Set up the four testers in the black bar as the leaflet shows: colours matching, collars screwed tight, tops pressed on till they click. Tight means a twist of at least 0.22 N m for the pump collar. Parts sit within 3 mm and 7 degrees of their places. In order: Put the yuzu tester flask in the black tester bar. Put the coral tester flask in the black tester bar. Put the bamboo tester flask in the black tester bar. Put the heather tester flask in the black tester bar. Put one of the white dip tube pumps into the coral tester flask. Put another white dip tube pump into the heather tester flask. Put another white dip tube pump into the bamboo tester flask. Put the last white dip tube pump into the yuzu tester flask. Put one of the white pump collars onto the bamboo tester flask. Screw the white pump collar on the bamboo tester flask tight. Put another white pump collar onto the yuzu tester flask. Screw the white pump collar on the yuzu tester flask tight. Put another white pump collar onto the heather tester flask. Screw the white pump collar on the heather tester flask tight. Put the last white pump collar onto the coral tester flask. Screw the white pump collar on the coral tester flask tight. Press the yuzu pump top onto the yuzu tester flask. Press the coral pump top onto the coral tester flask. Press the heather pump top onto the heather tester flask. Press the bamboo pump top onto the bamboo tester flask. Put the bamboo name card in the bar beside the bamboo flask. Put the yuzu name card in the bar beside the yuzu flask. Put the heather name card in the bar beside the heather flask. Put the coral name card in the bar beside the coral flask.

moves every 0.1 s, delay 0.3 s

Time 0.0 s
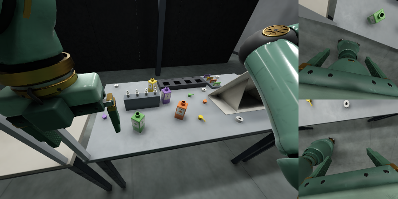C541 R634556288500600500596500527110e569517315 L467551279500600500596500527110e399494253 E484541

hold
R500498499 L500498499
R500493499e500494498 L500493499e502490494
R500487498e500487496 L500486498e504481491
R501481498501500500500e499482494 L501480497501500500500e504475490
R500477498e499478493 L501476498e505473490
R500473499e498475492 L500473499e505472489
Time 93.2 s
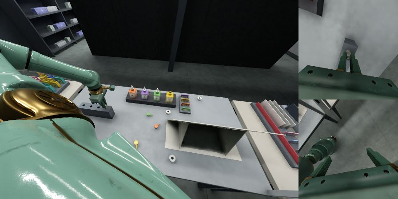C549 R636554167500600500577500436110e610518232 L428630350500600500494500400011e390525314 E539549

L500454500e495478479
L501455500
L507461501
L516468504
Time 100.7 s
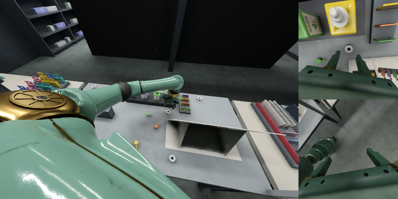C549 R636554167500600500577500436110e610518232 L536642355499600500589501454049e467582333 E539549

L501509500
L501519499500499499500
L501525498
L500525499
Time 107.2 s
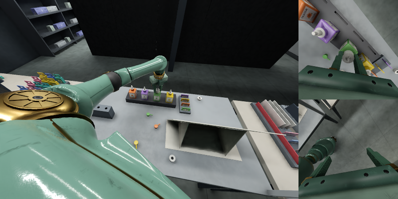C549 R636553167500600500577500436110e610517232 L516628382501600500596499527033e456573340 E539549

L500500499499556500500
L499500500499556500500
L499501499499555500500
L499500499499555500500
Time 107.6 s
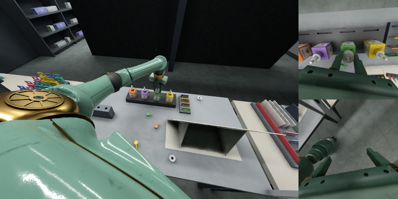C549 R636553167500600500577500436110e610517232 L516628382501600499585499447033e456574340 E539549

L500500499499556500500
L500501499499556500500
L499501499499555500500
L499500499499555500500
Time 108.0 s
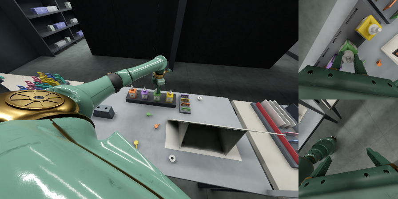C549 R636553167500600500577500436110e610517232 L516628382500600499518499402033e457574339 E539549

L499500499499555500500
L499501499499555500500
L499501499499556501500
L499500500499555501500
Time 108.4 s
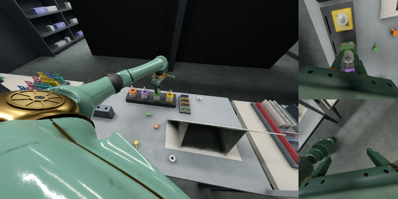C549 R636553167500600500577500436110e610517232 L516628382499600500440500420033e457575339 E539549

L499500500499556501500
L499500500499555501500
L499501500499555501500
L499501500499555501500
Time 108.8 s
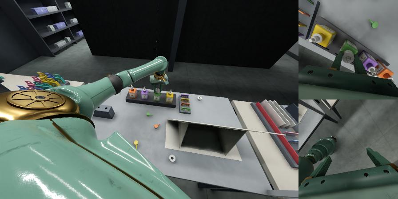C549 R636554167500600500577500436110e610517232 L516628382500600501400500491033e457576338 E539549

L499500500500556501500
L499500500500555500500
L499501500500551500500
L499501500500532500500
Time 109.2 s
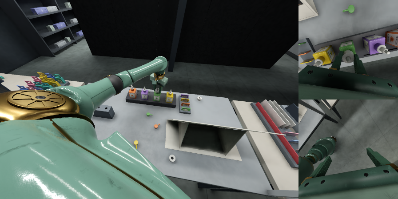C549 R636554167500600500577500436110e610517232 L516628382500600501426499567033e457576338 E539549

L499500500500512501500
hold
hold
L500500500500500500515
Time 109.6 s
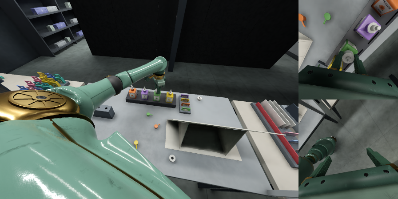C549 R636553167500600500577500436110e610517232 L516629382501600501477499597033e457577338 E539549

L500500500500500500509
L500500500
hold
L500500500500496500500
